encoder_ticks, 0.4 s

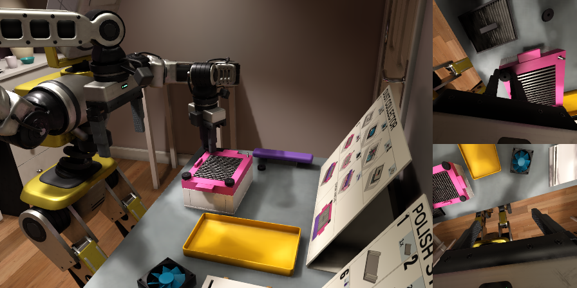R joints -12 135 45 126 -40 82 -124, 282 -192 1064, 0 0 -100, 0 -100 0, 110. L joints 77 41 -71 128 -91 105 146, 323 127 902, 0 1 -100, 87 -50 -1, 23. Torso joints 331. Base. Camera 710 -734 1351, -35 83 -43, 93 36 -6
1908,3582,2560,3485,1591,2983,638,110,2929,2511,1242,3508,1017,3243,3708,23,331,0,0,2048

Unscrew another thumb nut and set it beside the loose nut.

1909,3582,2560,3485,1591,2984,637,110,2927,2512,1240,3509,1013,3241,3708,19,331,0,0,2048
